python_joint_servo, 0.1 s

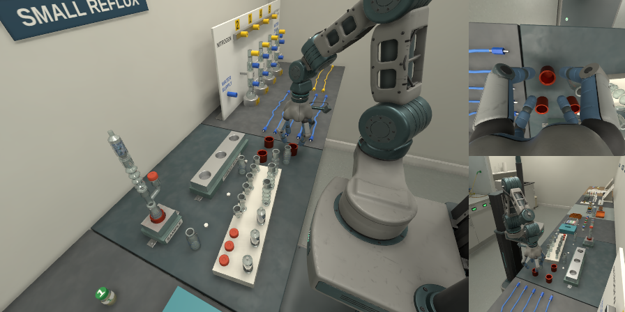R joints 89 -59 12 129 0 39 -78, 316 -316 91, -1 0 -100, 68 74 0, 68, tips 0 -42 158, 44 0 158, 0 44 158, -44 0 158. Torso joints 592. Base. Camera 193 390 604, 38 -65 -66, -89 -45 -7
arm.servo_j([1.559, -1.028, 0.208, 2.254, 0.003, 0.689, -1.361])
arm.gripper.move(0.068)
arm.move_thumb(0.000, -0.042, 0.158)
arm.move_index(0.044, 0.000, 0.158)
arm.move_middle(0.000, 0.044, 0.158)
arm.move_ring(-0.044, 0.000, 0.158)
torso.move(0.592)
base.move(0.000, 0.000, 0.000)

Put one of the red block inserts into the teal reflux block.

arm.servo_j([1.554, -1.028, 0.239, 2.280, 0.004, 0.621, -1.324])
arm.gripper.move(0.063)
arm.move_index(0.041, 0.000, 0.158)
arm.move_middle(0.000, 0.041, 0.158)
arm.move_ring(-0.041, 0.000, 0.158)
